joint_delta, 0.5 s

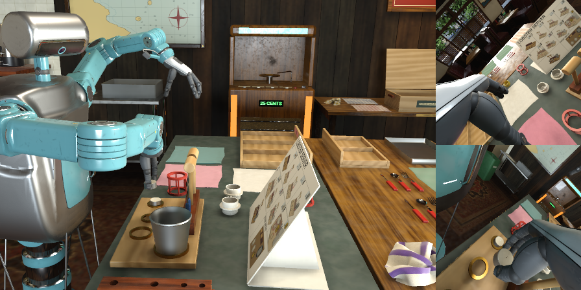R joints 99 32 -98 120 94 -47 -8, 347 2 145, 0 0 -100, -7 100 0, 32, tips 15 23 124, 21 69 125, 4 69 125. L joints 12 112 19 120 105 -66 29, 411 349 353, 0 0 -100, -99 15 0, 96, tips 15 12 123, 21 -106 124, 4 -106 125. Torso joints 327. Base. Camera 567 -1133 601, -1 96 -28, 100 2 1

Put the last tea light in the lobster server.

R418478428476372570520485t501511498i499491498m500497499 L500500501500501500500500 B500500500
